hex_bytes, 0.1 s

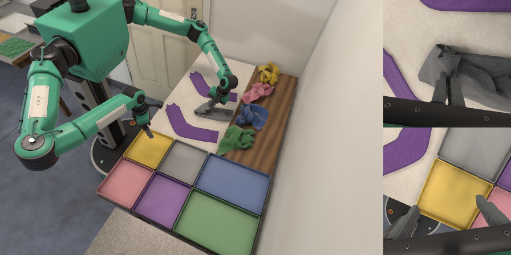R -193 832 653, 17 99 3, 17 0 -98, 100. L 113 958 910, -38 92 9, 87 39 -32, 5. Base. Camera 1013, 0 79 61, 100 0 0

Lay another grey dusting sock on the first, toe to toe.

8008008008008008001777FB83582884E7F17A4F81800800800
